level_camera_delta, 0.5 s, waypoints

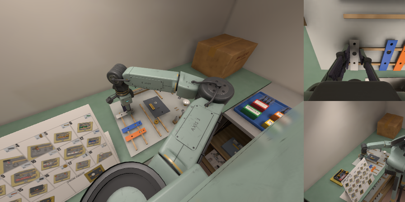R -139 508 385, 0 100 0, 50 0 -86, 26. Base. Head -30 48. Camera 543, 0 74 67, 100 0 0

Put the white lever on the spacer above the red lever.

R494483501500499500494
